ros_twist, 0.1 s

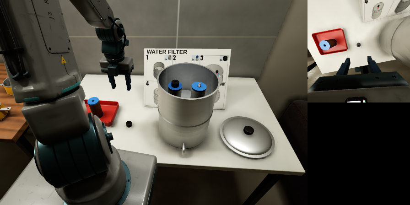R 433 70 242, 0 0 -100, -1 -100 0, 53. Base. Camera -96 -194 679, 71 18 -68, 21 -98 -4

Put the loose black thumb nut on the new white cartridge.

twist: {linear: {x: -0.005, y: -0.008, z: -0.195}, angular: {x: 0.00, y: 0.00, z: 0.00}}
gripper: {position: 0.050}
cmd_vel: {linear: {x: 0.000, y: 0.000}, angular: {z: 0.00}}
